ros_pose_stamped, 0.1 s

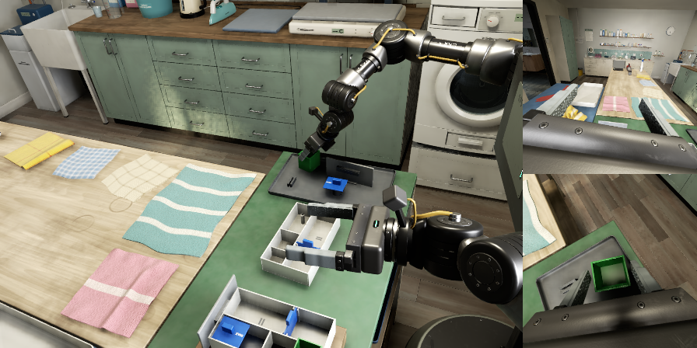R 659 -309 932, 51 -26 -82, -46 -89 0, 71. L 516 413 1300, 100 -6 -7, -7 -98 -18, 110. Base. Camera 407 858 1769, 28 -74 -61, -96 -27 -11
right_pose: {position: {x: 0.6594, y: -0.3093, z: 0.9317}, orientation: {x: 0.927, y: -0.224, z: 0.293, w: 0.069}}
right_gripper: {position: 0.0711}
left_pose: {position: {x: 0.5157, y: 0.4128, z: 1.3001}, orientation: {x: -0.726, y: 0.090, z: -0.681, w: 0.043}}
left_gripper: {position: 0.1100}
base: {forward: 0.0000, left: 0.0000, turn_left: 0.000}

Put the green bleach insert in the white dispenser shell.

right_pose: {position: {x: 0.6595, y: -0.3091, z: 0.9326}, orientation: {x: 0.927, y: -0.224, z: 0.293, w: 0.069}}
right_gripper: {position: 0.0385}
left_pose: {position: {x: 0.5156, y: 0.4130, z: 1.3000}, orientation: {x: -0.726, y: 0.090, z: -0.681, w: 0.043}}
